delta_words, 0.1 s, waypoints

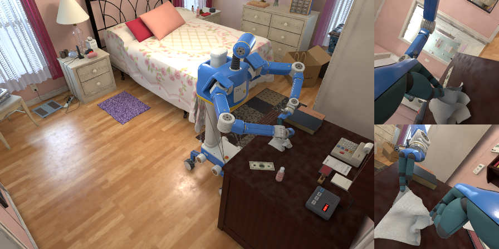R 645 1184 1203, 15 96 24, 88 -24 40, 0, tips 21 44 81, 17 46 124, 6 43 74. L 634 1201 1315, -18 81 -56, 69 51 52, 0, tips 13 -39 125, 17 -52 126, 6 -45 62. Base. Camera 2121, -1 66 76, 100 2 0

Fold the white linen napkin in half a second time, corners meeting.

R right 27 up 12 near 3 tipleft 6t500501501i500501500m500500500 L right 0 tipaway 0t503481493i503517493m500501501 B500500500
